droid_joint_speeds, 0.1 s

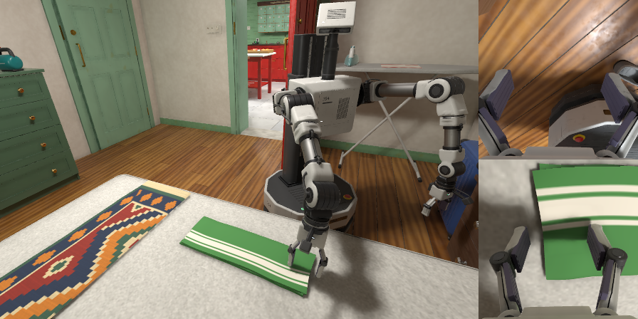R joints 107 21 49 -20 -48 37, 703 -511 544, 10 -19 -98, -72 -69 6, 66. L joints 107 0 90 0 -17 0, 563 248 407, 0 0 -100, 0 -100 0, 96. Torso joints 325. Camera 1101 -828 1122, -85 29 -45, 33 94 -3

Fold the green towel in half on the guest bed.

[-0.15, -0.02, -0.14, 0.08, -0.02, -0.04, 0.31, 0.00, 0.00, 0.00, 0.00, 0.00, 0.01, 0.00, 0.000]
